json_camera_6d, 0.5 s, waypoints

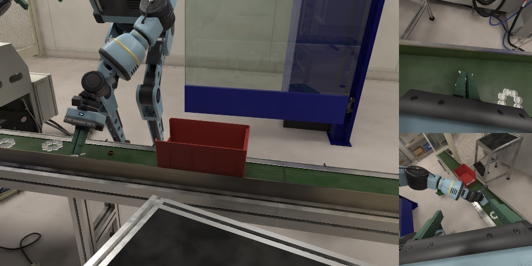R -476 -402 985, 70 71 -6, -54 47 -70, 110. L -368 52 966, -23 96 -15, -94 -18 31, 4. Camera 912, 2 -90 -44
{"right": {"position": [-0.476, -0.402, 0.985], "rotation": [0.468, -0.518, -0.716, -0.543, 0.470, -0.696], "gripper": 0.110}, "left": {"position": [-0.368, 0.052, 0.966], "rotation": [-0.267, -0.208, -0.941, -0.935, -0.180, 0.305], "gripper": 0.004}}

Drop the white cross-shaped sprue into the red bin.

{"right": {"position": [-0.476, -0.402, 0.985], "rotation": [0.468, -0.519, -0.715, -0.543, 0.469, -0.696], "gripper": 0.110}, "left": {"position": [-0.218, -0.029, 0.892], "rotation": [-0.111, -0.106, -0.988, -0.988, -0.095, 0.121], "gripper": 0.000}}
